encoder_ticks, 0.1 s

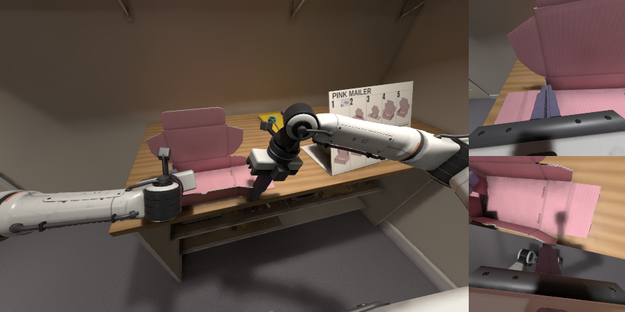R joints 78 53 -75 118 -91 82 -116, 415 -152 859, 8 26 -96, 1 -97 -26, 0. L joints 83 26 -101 115 21 -91 101, 563 91 867, 83 10 -54, 10 -99 -2, 2. Torso joints 280. Base. Head -14 40. Camera 150 -21 1258, 74 -19 -64, -25 -97 0
2937,2651,1192,3392,1012,2986,729,0,2988,2346,897,3360,2291,1014,3199,2,280,0,0,2048,1886,2505

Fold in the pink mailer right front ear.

2935,2631,1195,3288,1023,2992,643,0,2985,2337,888,3345,2304,1020,3182,0,279,0,0,2048,1886,2505
